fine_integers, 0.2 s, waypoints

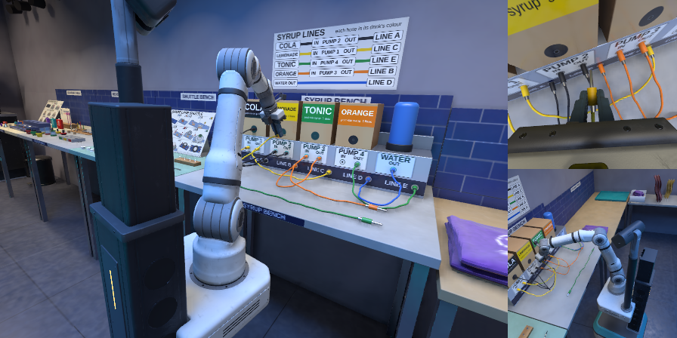R 610 221 203, 49 -7 -87, -12 -99 1, 14. Base. Camera -331 -458 348, 72 64 -27, 67 -74 4
60951,22128,20255,29956,-1845,7928,1412,0,0,0

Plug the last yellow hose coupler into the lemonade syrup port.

62656,23969,21279,30402,501,8154,0,-9,1,3
